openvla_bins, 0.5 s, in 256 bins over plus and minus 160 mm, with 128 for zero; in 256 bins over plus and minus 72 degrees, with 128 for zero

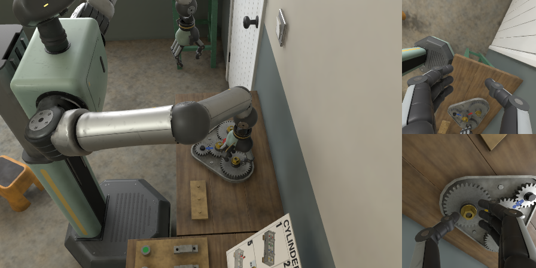R 129 87 1247, -4 60 80, -81 -49 33, 36, tips 0 -28 145, 23 26 147, 0 26 147, -23 25 147. L -51 -310 1401, 1 62 78, 94 -27 20, 60, tips 0 40 145, 23 -38 147, 0 -38 147, -23 -38 147. Base. Camera 1093, -1 -62 -78

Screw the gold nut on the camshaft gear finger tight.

129 128 128 127 64 50 72 128 128 128 128 128 128 128 128 128 128 128 128 128 128 128 128 128 128 119 128 128 128 128 128 128 128 128 128 128 128 128 128 128 128
